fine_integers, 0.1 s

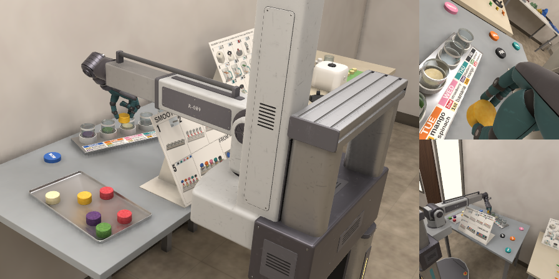R 706 -156 139, 0 1 -100, -44 -90 -1, 34, tips 15 19 122, 24 67 123, 6 69 122, -8 28 65, -17 31 56. Base. Camera -549 1120 914, 51 -74 -44, -80 -59 6
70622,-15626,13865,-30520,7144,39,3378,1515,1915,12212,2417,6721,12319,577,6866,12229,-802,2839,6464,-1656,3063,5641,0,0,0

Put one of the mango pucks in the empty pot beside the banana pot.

71644,-20401,13970,-30568,7194,-64,1894,1682,3347,11928,2293,5856,12152,564,6383,12068,-828,2852,6323,-1642,3068,5774,1,13,0
